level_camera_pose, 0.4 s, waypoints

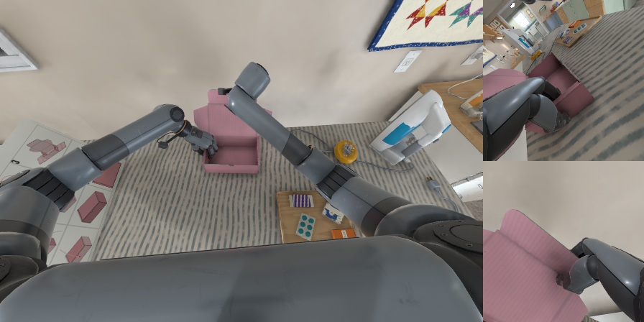R 19 469 545, 1 99 12, 2 -12 99, 3, tips 17 38 122, 24 57 124, 6 57 124, -14 59 121. L -145 615 399, 1 100 0, -100 1 9, 5, tips 17 -39 122, 25 -60 124, 6 -60 123, -14 -59 121. Base. Head -5 59. Camera 1553, 0 86 51, 100 0 0
R505617386501599512502488599003t500500500i500500500m500500500r500500500 L464654350501600500400501509005t500500500i500500500m500500500r500500500 B500500500 E500500

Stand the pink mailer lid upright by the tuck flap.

R505616383502592540502460592000t500504499i500497499m500498499r501494500 L464655350501600500400501509000t500489496i500510497m499502500r500501500 E500499
